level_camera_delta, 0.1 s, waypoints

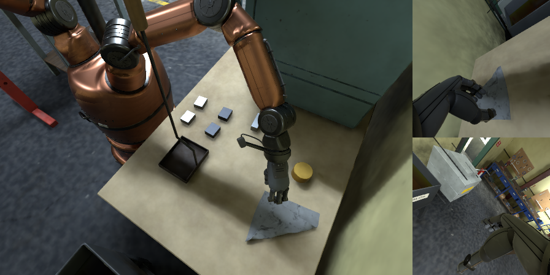R -727 419 227, 0 100 0, -55 0 -83, 81, tips 13 -10 103, 18 89 104, 3 90 105, -11 90 102. L 135 629 220, -1 100 0, -11 0 99, 34, tips 13 -16 105, 18 -62 105, 4 -63 105, -10 -63 102. Camera 717, -6 84 54, 100 7 0

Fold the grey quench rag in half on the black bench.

R500500500 L505508487499500499501t500500500i500500500m500499499r500500500
